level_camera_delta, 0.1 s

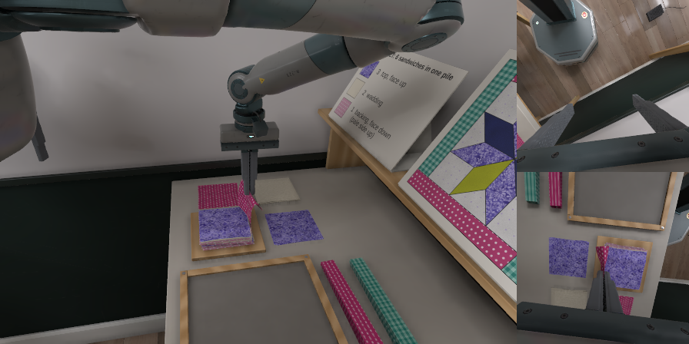R -18 463 703, 0 100 0, -99 0 -15, 2. L -604 405 767, 0 100 0, -99 0 15, 128. Base. Camera 598, 1 51 86, 100 -1 0

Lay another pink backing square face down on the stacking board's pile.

R502507503500511501501 L500500500500500500500 B500500500
